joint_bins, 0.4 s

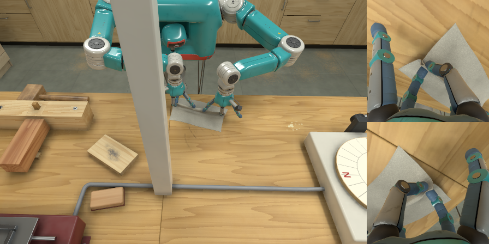R joints 84 18 -82 97 83 -82 -71, 355 25 887, -1 -1 -100, -97 23 0, 0, tips 0 -9 121, 75 0 122, 0 4 119, -85 0 118. L joints 60 56 -62 113 -103 90 54, 415 230 890, 0 1 -100, 97 -22 0, 0, tips 0 3 123, 81 0 120, 0 -9 123, -78 0 121. Torso joints 452. Camera 1118 84 1642, -65 -2 -76, -3 100 0

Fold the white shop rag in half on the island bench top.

143 141 147 138 148 111 127 0 128 128 128 128 128 128 128 128 128 128 128 128 149 128 140 128 151 147 133 0 128 128 128 128 128 128 128 128 128 131 128 129 128
